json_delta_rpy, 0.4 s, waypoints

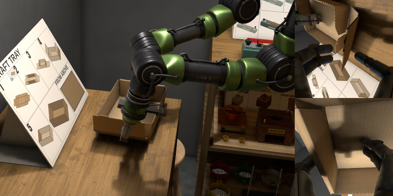R 530 -17 841, 9 -3 -100, 10 99 -2, 79, tips 0 -49 146, 12 45 145, -12 48 146. L 540 268 927, 23 -63 -74, 9 77 -63, 40, tips 0 29 130, 12 -28 130, -12 -28 131. Camera 404 1418 1642, 6 -87 -48, -99 -10 6

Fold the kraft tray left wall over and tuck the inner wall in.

{"right": {"position": {"x": -0.7, "y": -0.2, "z": -14.7}, "rotation": {"roll": -2.4, "pitch": -1.4, "yaw": -0.7}, "grip": 0.72, "thumb": {"thumb_x": 0.0, "thumb_y": 0.9, "thumb_z": -0.4}, "index": {"index_x": 0.0, "index_y": 27.1, "index_z": -0.9}, "middle": {"middle_x": 0.0, "middle_y": -0.1, "middle_z": 0.0}}, "left": {"position": {"x": -3.3, "y": 33.6, "z": -2.7}, "rotation": {"roll": -3.7, "pitch": -1.9, "yaw": 2.2}, "thumb": {"thumb_x": 0.0, "thumb_y": -0.2, "thumb_z": -0.4}, "index": {"index_x": 0.0, "index_y": 0.0, "index_z": 0.3}, "middle": {"middle_x": 0.0, "middle_y": -0.3, "middle_z": 0.6}}}
